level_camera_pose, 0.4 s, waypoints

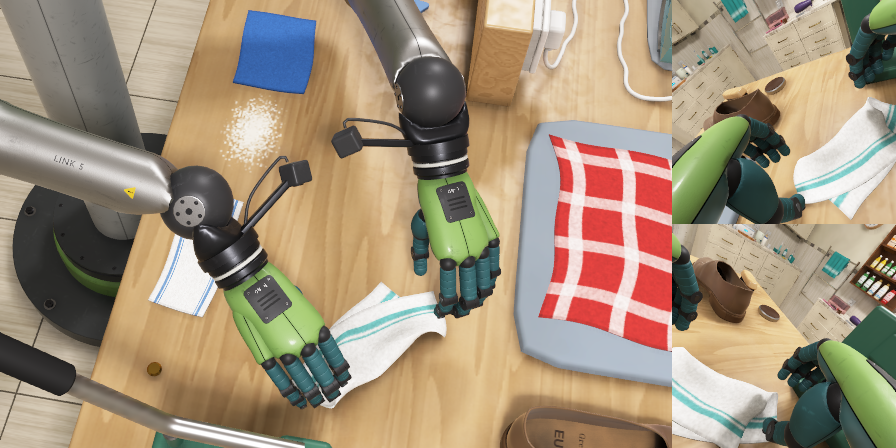R 1 926 350, 28 94 -19, 54 -32 -78, 46, tips 15 16 124, 21 77 125, 4 78 125, -12 78 122, -27 80 109. L 128 929 443, -6 97 -23, -38 19 90, 47, tips 15 -16 124, 21 -78 125, 4 -78 125, -12 -78 121, -28 -80 110. Camera 1865, 2 87 49, 100 -2 0
R500732338528594481554468422046t500500500i500500500m500500500r500500500l500500500 L532732361494597477462519590047t500500500i500500500m500500500r500500500l500500500

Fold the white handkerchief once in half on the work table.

R503732341534592482556465425068t500489500i500511500m500511500r500511500l500510500 L525731359494593463472534590068t500511500i500490500m500490500r500489500l501492500
